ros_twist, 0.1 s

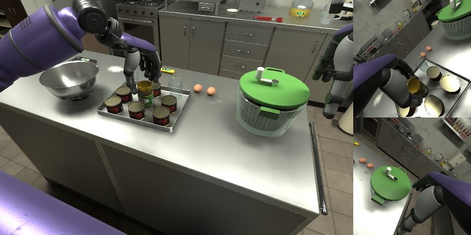R 749 -181 248, 0 0 -100, 100 0 0, 168, tips 26 -18 216, 37 182 218, 7 183 219, -22 184 213, -49 181 180. L 758 448 122, 0 0 -100, -97 26 0, 94, tips 27 -21 218, 37 -142 220, 7 -142 219, -22 -143 213, -48 -146 191. Camera 137 33 570, 69 29 -66, 39 -92 -1

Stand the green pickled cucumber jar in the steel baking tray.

right_twist: {linear: {x: 0.000, y: 0.000, z: 0.000}, angular: {x: 0.00, y: 0.00, z: 0.00}}
right_gripper: {position: 0.168}
right_thumb: {thumb_x: 0.000, thumb_y: 0.000, thumb_z: 0.000}
right_index: {index_x: 0.000, index_y: 0.000, index_z: 0.000}
right_middle: {middle_x: 0.000, middle_y: 0.000, middle_z: 0.000}
right_ring: {ring_x: 0.000, ring_y: 0.000, ring_z: 0.000}
right_little: {little_x: 0.000, little_y: 0.000, little_z: 0.000}
left_twist: {linear: {x: -0.017, y: 0.057, z: 0.202}, angular: {x: 0.00, y: 0.00, z: 0.00}}
left_gripper: {position: 0.095}
left_thumb: {thumb_x: 0.000, thumb_y: 0.000, thumb_z: 0.000}
left_index: {index_x: 0.000, index_y: 0.000, index_z: 0.000}
left_middle: {middle_x: 0.000, middle_y: 0.000, middle_z: 0.000}
left_ring: {ring_x: 0.000, ring_y: 0.000, ring_z: 0.000}
left_little: {little_x: 0.000, little_y: 0.000, little_z: 0.000}
